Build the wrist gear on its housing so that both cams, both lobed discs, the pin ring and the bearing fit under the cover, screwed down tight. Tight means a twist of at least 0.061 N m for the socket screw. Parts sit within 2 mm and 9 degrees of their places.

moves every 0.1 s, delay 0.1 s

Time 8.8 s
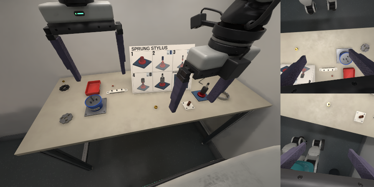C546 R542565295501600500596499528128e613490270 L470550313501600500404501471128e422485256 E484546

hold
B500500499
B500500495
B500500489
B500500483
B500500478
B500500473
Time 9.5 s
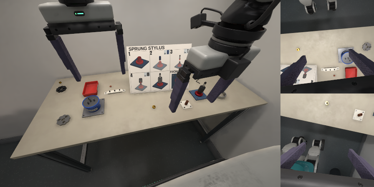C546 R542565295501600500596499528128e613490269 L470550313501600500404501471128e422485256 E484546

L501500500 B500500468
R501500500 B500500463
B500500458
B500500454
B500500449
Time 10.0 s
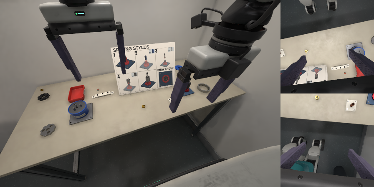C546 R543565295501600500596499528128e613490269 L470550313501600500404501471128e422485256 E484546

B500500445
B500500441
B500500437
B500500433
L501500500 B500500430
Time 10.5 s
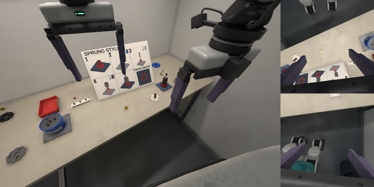C546 R543565295500600500596499528128e613490269 L470550313501600500404501471128e422485256 E484546

B500500428
B500500425
R500500499 B500500422
B500500420
B500500419
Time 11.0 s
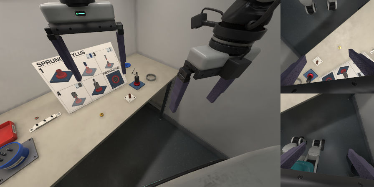C546 R543565295500600500596500528128e613490269 L471550313501600500404501471128e422485256 E484546

B500500418
B500500416
R501500500 B500500415
B500500416
B500500416
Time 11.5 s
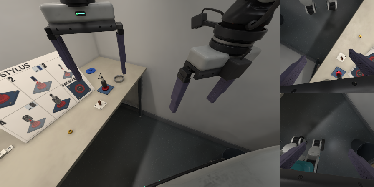C546 R543565295500600500596500528128e613490269 L471550313501600500404501471128e422485256 E484546

B500500416
B500500416
B500500418
B500500419
B500500421
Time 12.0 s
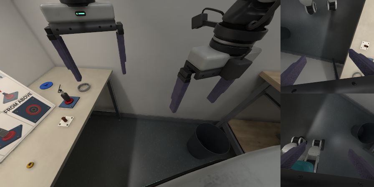C546 R543565295500600500596500528128e613490269 L471550313501600500404501471128e422485256 E484546

B500500423
B500500426
B500500429
B500500431
R499500500 B500500434
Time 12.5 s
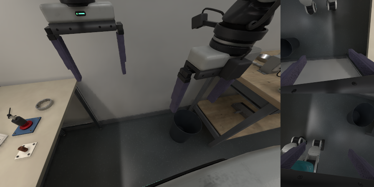C546 R543565295500600500596500528128e614490269 L471550313501600500404501471128e422485256 E484546

B500500438
B500500443
L499500500 B500500447
B500500450
B500500455
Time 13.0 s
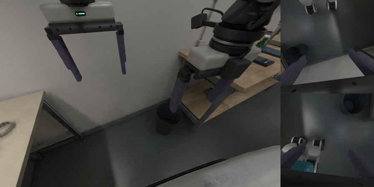C546 R543565295500600500596500528128e614490267 L471550313501600500404501471128e423485257 E484546

B500500460
B500500465
B500500469
B500500475
B500500480
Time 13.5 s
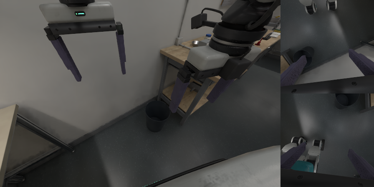C546 R543565295500600500596499528128e613490269 L470550313501600500404501471128e422485256 E484546

R499500500 L499500500 B500500485
B500500491
hold
B496500505
B489500516
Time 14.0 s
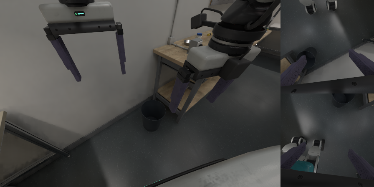C546 R542565295500600500596499528128e613490269 L470550313501600500404501471128e422485256 E484546

R500499499 B480499528
R499499499 L499499498 B471499539
L499499498 B463499549
B458498558
B453497565
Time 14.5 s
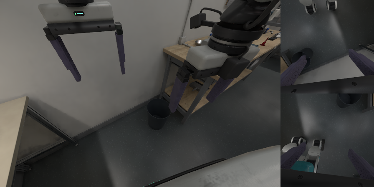C546 R542565295501600500596499528128e613489269 L470550313501600500404501471128e422485255 E484546

B449497570
B446496574
B445496576
R500500500 L500500500 B446496575
L500500500 B448496572
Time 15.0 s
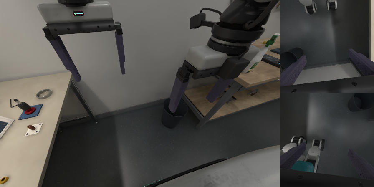C546 R542565295501600500596499528128e613489270 L470550313501600500404501471128e422485256 E484546

B451497568
B456497562
B461498555
B468499545
L501500501 B475499534
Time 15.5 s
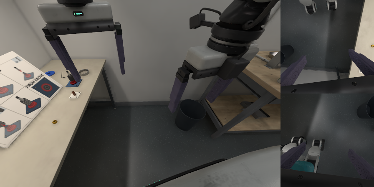C546 R542565295501600500596499528128e612489270 L470550313501600501404501471128e421485256 E484546

B484499523
R501501501 B493500511
R501501501 L501501502 B501500506
R501500501 B507500513
B513501526
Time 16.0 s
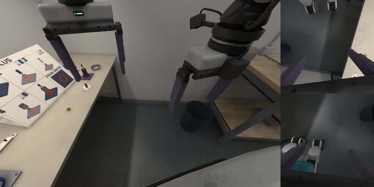C546 R542565295501600501596499528128e613490270 L470550313501600501404501471128e421485256 E484546

R499500501 B519501538
B524501549
L499501501 B528502558
R499500500 L499500500 B532502565
R498500500 B535502570
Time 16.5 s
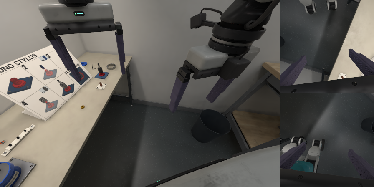C546 R542565295500600500596499528128e613490270 L470550313501600501404501471128e421485256 E484546

B536502574
B537503575
B537503574
B535503571
B533502567
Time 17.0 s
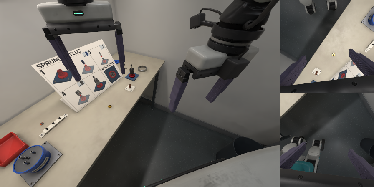C546 R542565295501600500596499528128e612489270 L470550313501600500404501471128e421485255 E484546

L500500499 B529501560
B525501551
B520501540
B515501529
R501500499 B508500517
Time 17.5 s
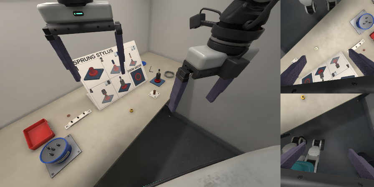C546 R542565295501600500596499528128e611489272 L470550313501600500404501471128e420485255 E484546

L502499500
R502499498
hold
hold
hold
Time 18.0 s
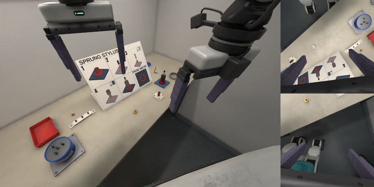C546 R542565295501600500596499528128e613490270 L470550313501600500404501471128e422485256 E484546

hold
hold
E504501
E522503
E551507
E585512
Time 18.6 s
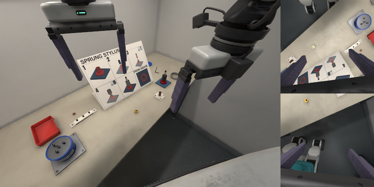C547 R544565294501600500597499525128e614489267 L472550314501600500404501474128e423485258 E486546

E614516
E631519
E635519
E624518
E600514
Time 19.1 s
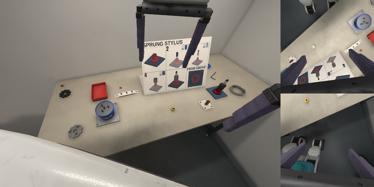C551 R575563260501600500594499467128e618488199 L526548317501600500405501532128e454483297 E519551

E565509
hold
hold
hold
hold
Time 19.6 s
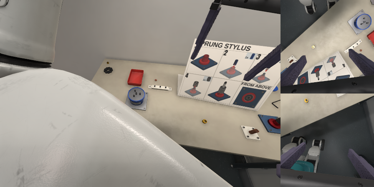C554 R582562233501600500577499436128e600486160 L556547303501600499423501563128e482482311 E540554

hold
hold
R504505499 L503509498500504500460
R509512497500501500500 L507520495500510500460
R518521494500503500500 L512534493500517500460
R525528492500503500500 L515546492500523500500e518520507
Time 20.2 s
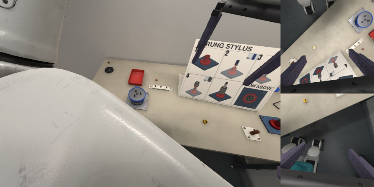C554 R584564232501600500576499435128e601488159 L558551302501600499428501569128e484484312 E540554

R527531492500503500500 L518556491500527500500e523525506
R524529493500503500500 L521560491500529500460e526530505
R518522495500503499500 L521562491500530499460e528534504
R513515497500502499500 L521562492500530499471e527536502
R509509498 L521559490500529499500e527537497
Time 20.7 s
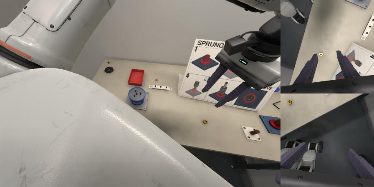C554 R596579228500600500572500431128e607499155 L568581297500600499471501596048e497499315 E540554

R506506498 L520554487500527499500
R503503498 L515542489501521499500
L511530493501515499500
L507520496500509499500
L504512497500505499500
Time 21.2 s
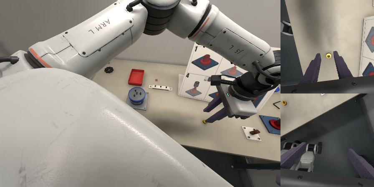C554 R599582227500600500572500430128e607501154 L578607291499600499516501599038e509517312 E540554

L502505499
L500501500
L500500500500500500500
hold
hold
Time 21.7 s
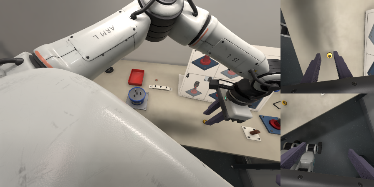C554 R599582227501600500572499430128e608501154 L579611291500600499520501598038e511519311 E540554

L504508502499500497500
L507518504499501494500
L505523504499501495500
L503522502499500497500
L501517501
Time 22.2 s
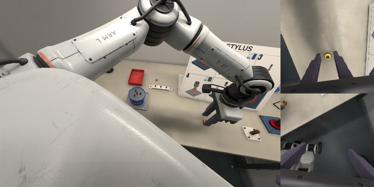C554 R599582227501600500572499430128e607501153 L581618292506600498521501598038e510523313 E540554

L500511500
L500506500
hold
hold
hold
L502499499
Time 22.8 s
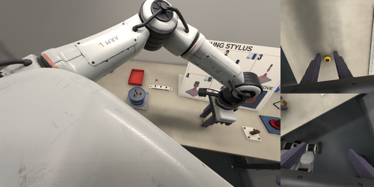C554 R599582227501600500572499430128e607501154 L581623292507600498521501598038e510526314 E540554

hold
L502500499
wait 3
L500500500500500500462
hold
hold
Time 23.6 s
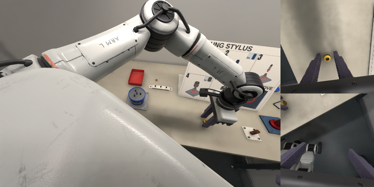C554 R599582227500600500572499430128e607501154 L582622292507600498521501598038e511526313 E540554

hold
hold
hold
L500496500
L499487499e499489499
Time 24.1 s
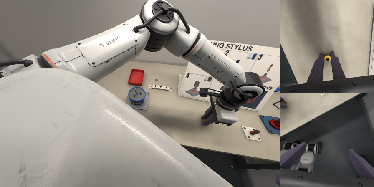C554 R599582227500600500572499430128e607501154 L582622292507600498521501598019e511526313 E540554

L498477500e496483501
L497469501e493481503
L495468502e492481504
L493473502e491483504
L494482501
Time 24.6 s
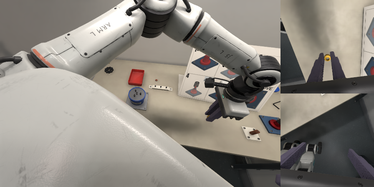C554 R599582227501600500572499430128e608501154 L580609292507600498521501598019e508518314 E540554

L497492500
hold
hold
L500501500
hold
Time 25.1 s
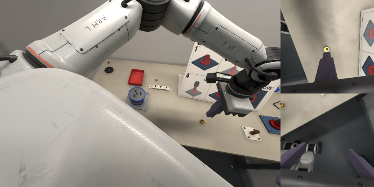C554 R599582227500600500572499430128e607501154 L579605292507600498521501598000e506515315 E540554

hold
L500500500500500500538
hold
L500501500
hold
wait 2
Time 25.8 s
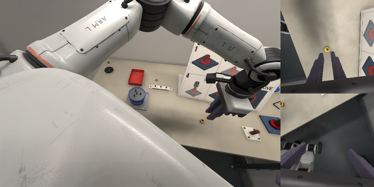C554 R599582227500600500572499430128e607501154 L579605292507600498521501598032e506515315 E540554

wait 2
L499500500500499500500
L500501500500493500500
L500503500499485501500
L501505499498475501500
L501507499498465502500
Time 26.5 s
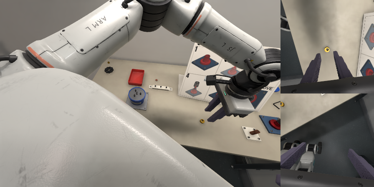C554 R599582227501600500572499430128e608501154 L579606292506600498510502600038e506515315 E540554

L500508498498457502500e507497491
L500509497498453502500e507495490
L500510498499451502500e508497490
L501510499499451502500e508499490
L501510499499451502500e507501492
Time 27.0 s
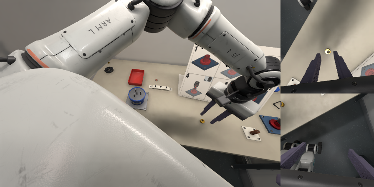C554 R599582227501600500572499430128e608501154 L579611291504600499435504576038e510514310 E540554

L501510498499451502500e506507496
L501511497499455501500e504513500
L501513498500462501500e504513500
L500516499500475501500e504512499
L501518499500488500500e503514500
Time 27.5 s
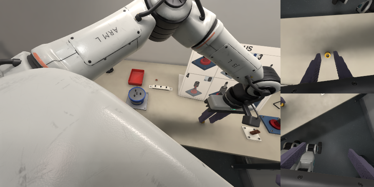C554 R599582227501600500572499430128e607501154 L579617290501600500400501499038e513518308 E540554

L501514500e502514502
L500508500e500510503
L500504501e500506502
hold
hold
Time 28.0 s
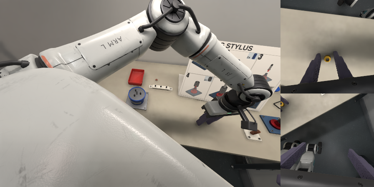C554 R599581227500600500572499430128e607501153 L579623290501600500401501489038e514524308 E540554

R500500500
L500500500500500500462
hold
hold
hold
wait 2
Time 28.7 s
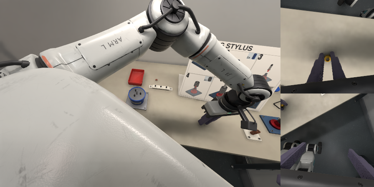C554 R599581227501600500572499430128e607501154 L579623290501600500401501489019e514524309 E540554

L500499500
L500491500
L499482500
L497473501
L495469503
L494471503
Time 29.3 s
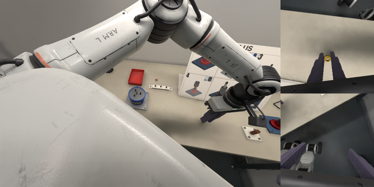C554 R599581227500600500572499430128e607501154 L579614291502600500401502489019e512519309 E540554

L494477502
L496488501
L498496500
hold
hold
L489498504500494500500
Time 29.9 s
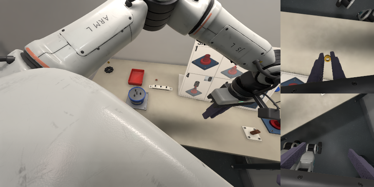C554 R599581227500600500572499430128e607501154 L576606291501600500401501489019e509513311 E540554

L475494508500488500500
L460491515500481500500
L448490520500475501500e459471521
L441489523499471501500e451470520
L439488523499470501500e447473517
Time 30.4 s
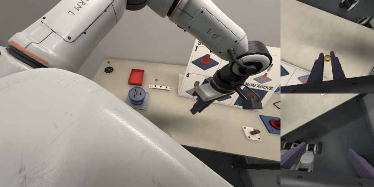C554 R599581227500600500572500430128e607501154 L563603296502600501406502467019e495504319 E540554

L439489523500470501500
L440490523500469501500e442487514
L437494524500469501500e433507521
L434499524500469501500e424526524
L436502524499470501500e422538519
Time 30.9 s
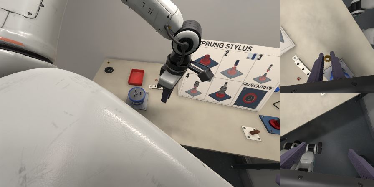C554 R599582227500600500572500430128e607501154 L526597309502600501443502418019e461496329 E540554

L442504523500472502500e429540508
L456504518501478502500e446532500
L469503512500485502500e464523497
L480501508500490502500e478513497
L488502505500494501500
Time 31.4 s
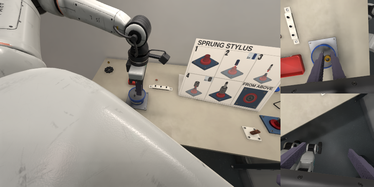C554 R599581227500600500572500430128e607501153 L500598319501600501485501401019e427514332 E540554

L494501502
hold
hold
hold
L505504505501501500500
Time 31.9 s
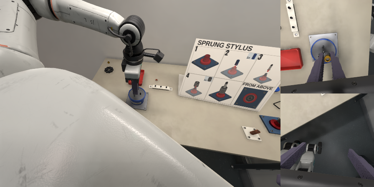C554 R599582227500600500572499430128e607501154 L496599320500600501491501400019e423516332 E540554

L509509510501502500500
L508513508
L504515504
L501513501
L500509500
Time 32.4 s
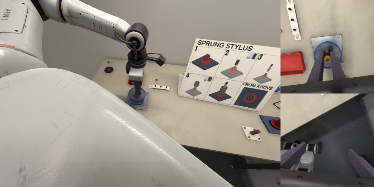C554 R599582227501600500572499430128e607501154 L499605323500600501489501401019e427517333 E540554

L499504499e497507501
L498502499e495509501
L498502498
L499502497
L500502498
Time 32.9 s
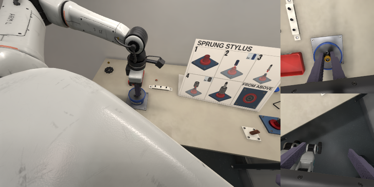C554 R599582227501600500572499430128e607501154 L499606323500600502489502401019e427520334 E540554

L501502499
L502502500
L502502501
L500502502
L499500502
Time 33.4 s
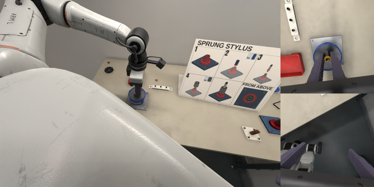C554 R599582227500600500572499430128e607501154 L499607323500600501489501401019e428520334 E540554

L498500501
L498500500
L499501499
L500502499
hold
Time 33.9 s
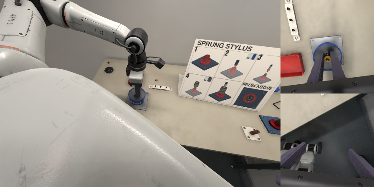C554 R599582227500600500572499430128e607501154 L499607323500600502489502401019e427520334 E540554

hold
hold
L500502500
L499504500
hold
hold
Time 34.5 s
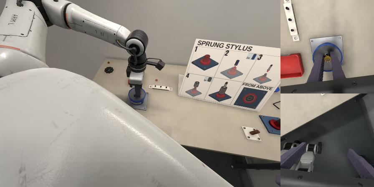C554 R599582227500600500572499430128e607501154 L499608323500600501489502401019e428521334 E540554

L500501500
hold
L499501500500500500540
L499501500500500500540
L499501500500500500540
L499501500500500500540
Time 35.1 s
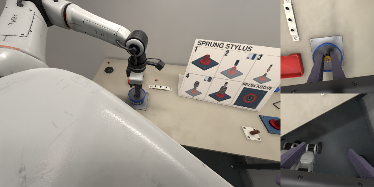C554 R599582227500600500572499430128e607501154 L499608323500600502489502401020e428521334 E540554

L500500500499500500540
L500501500500500500531
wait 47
L501501500
L501499500
L501492500
L499481501
